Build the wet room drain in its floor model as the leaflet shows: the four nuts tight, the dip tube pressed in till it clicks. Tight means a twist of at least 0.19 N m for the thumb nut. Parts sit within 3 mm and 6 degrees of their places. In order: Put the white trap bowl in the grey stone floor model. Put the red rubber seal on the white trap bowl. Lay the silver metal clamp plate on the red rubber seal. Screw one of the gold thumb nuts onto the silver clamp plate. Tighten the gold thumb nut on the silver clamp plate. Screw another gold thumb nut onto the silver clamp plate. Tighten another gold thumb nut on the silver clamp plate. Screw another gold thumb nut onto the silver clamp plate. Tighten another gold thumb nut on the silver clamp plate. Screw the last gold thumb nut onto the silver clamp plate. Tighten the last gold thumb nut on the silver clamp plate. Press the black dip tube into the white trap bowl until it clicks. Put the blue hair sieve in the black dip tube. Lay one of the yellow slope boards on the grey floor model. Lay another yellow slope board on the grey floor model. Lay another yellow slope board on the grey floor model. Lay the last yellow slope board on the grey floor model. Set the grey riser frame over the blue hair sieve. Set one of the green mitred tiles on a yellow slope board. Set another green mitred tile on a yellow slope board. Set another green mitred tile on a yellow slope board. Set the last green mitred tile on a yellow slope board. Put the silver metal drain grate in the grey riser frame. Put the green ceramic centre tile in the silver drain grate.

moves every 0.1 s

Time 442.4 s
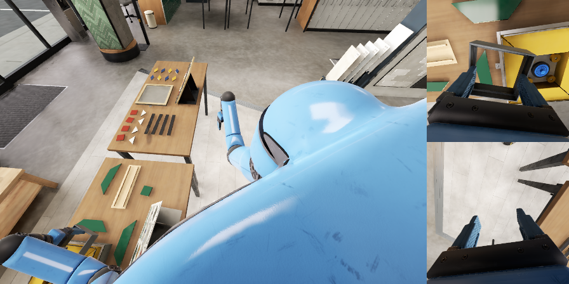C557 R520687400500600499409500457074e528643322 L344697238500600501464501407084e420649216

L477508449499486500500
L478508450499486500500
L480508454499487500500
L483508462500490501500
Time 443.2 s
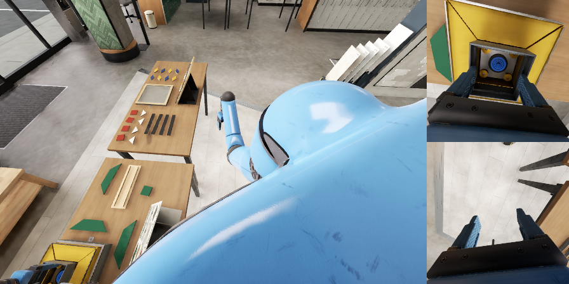C557 R520687400500600499409500457074e528643322 L331701209500600500491500400084e410646207

L500504499
hold
hold
L500508500
L500513500
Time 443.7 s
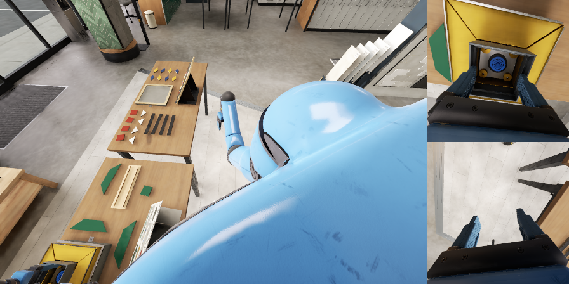C557 R519687400500600499409500457074e528643322 L331702209500600500491500400084e411646207

L500513500
L500511500
L500508500
hold
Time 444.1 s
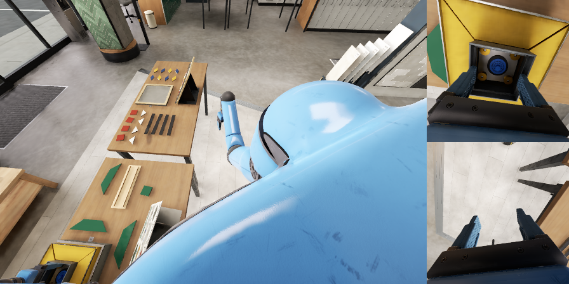C557 R520687400500600499409500457074e528643322 L331706209500600500491500400084e411646207

hold
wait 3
L501503500
hold
hold
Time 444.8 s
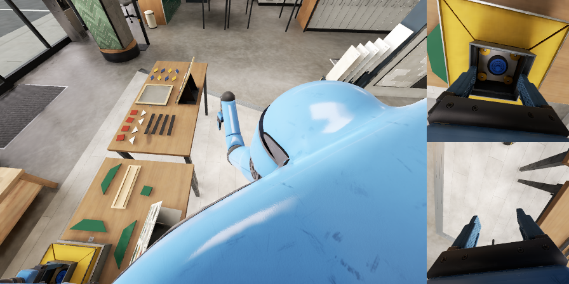C557 R519687400500600499409500457074e528643322 L331705209500600500491500400084e411646207

L500503500
hold
L500504500
L500509500501499501500
L499513500
L500515500
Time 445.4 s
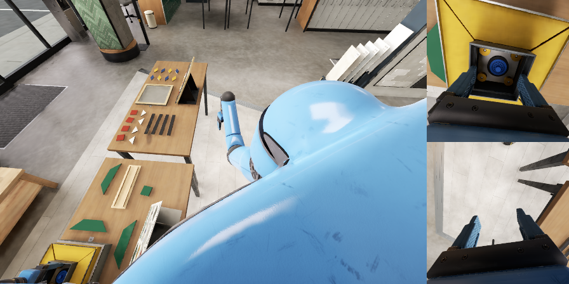C557 R519687400500600499409500457074e528643322 L331708209499600500492500400084e411646207

L500515500
L500514500
L500512500
L500509500
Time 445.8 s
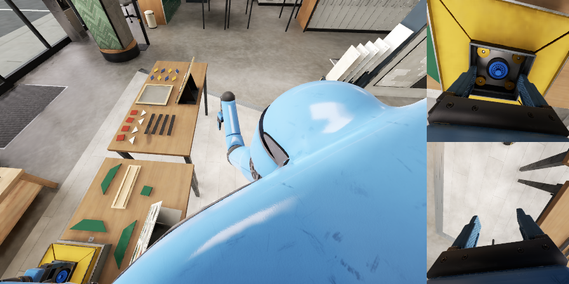C557 R519687400500600499409500457074e528643322 L330712209499600500492500400084e410646207

hold
hold
hold
L503505500
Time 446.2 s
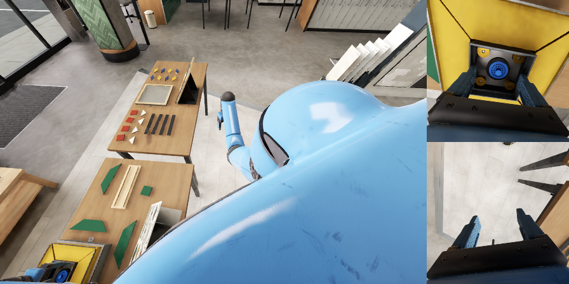C557 R519687400500600499409500457074e528643322 L330712209499600500492500400084e410646207

hold
L502505500
L502506500
hold
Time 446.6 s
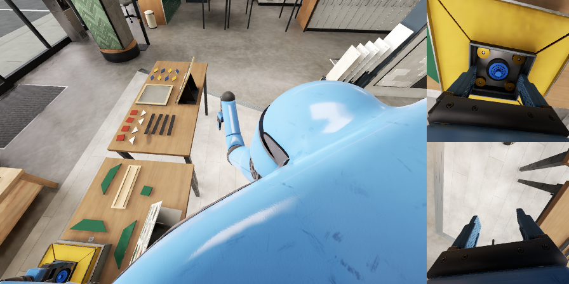C557 R519687400500600499409500457074e528643322 L331712209498600500492500400084e411646207

hold
hold
L502505500500500498490
L502505500500500498490
L502505500500500499490
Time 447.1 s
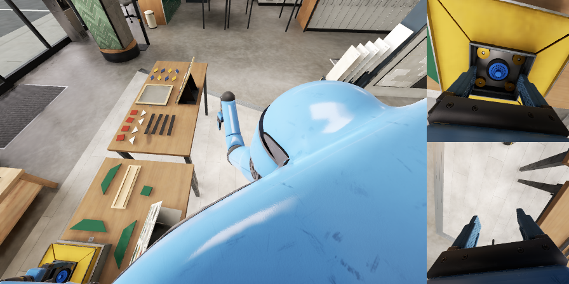C557 R520687400500600499409500457074e528643322 L331713209499600500492500400080e411646207

L501505500500500499490
L499503500500500500492
hold
hold
